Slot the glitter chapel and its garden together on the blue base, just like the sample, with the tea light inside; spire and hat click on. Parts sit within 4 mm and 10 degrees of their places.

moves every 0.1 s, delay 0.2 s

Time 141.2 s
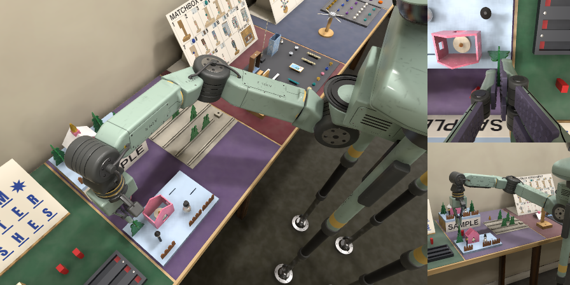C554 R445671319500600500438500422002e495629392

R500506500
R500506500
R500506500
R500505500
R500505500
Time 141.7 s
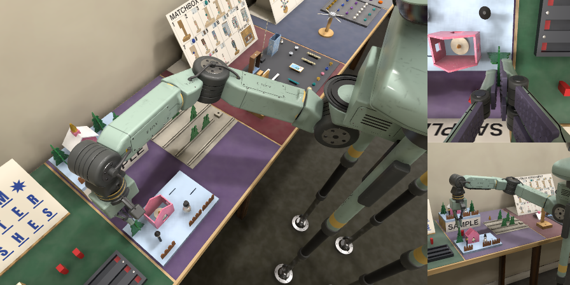C554 R445674319500600500438500422002e495630392

R500505500
R500506500
R500506500e499507501
R500506500
R501506500
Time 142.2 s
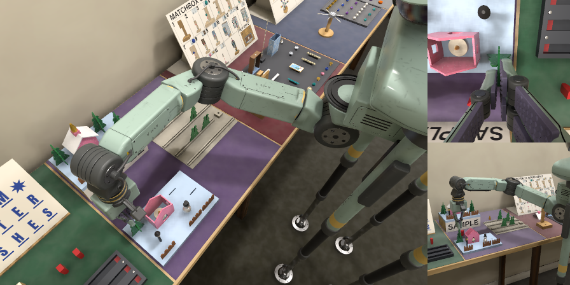C554 R445677319500600500438500422002e495632393

R500505500
R500505500
R500506500
R500506500
R500506500
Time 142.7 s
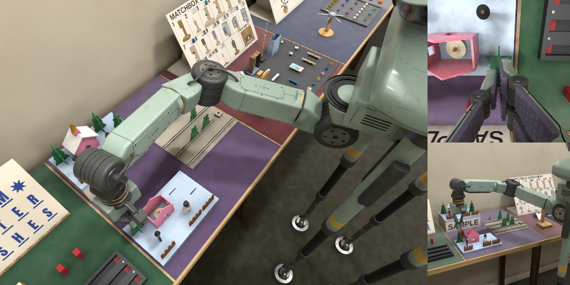C554 R445680319500600500438500422002e494634393

R500506500
R500506500
R500506500
R500506500
R500505500
